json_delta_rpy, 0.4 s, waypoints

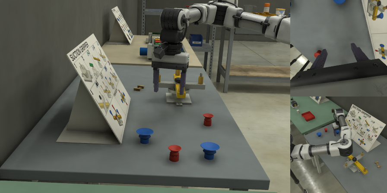R 656 251 130, 0 0 -100, 100 9 0, 74. Base. Camera 352 1271 452, 34 -89 -31, -93 -36 3

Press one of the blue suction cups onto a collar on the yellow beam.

{"arm": {"position": {"x": 17.5, "y": 132.5, "z": -19.4}, "rotation": {"roll": 0.2, "pitch": -0.3, "yaw": 0.0}}, "base": {"forward": 0.2, "left": 0.2, "turn_left": 0.0}}
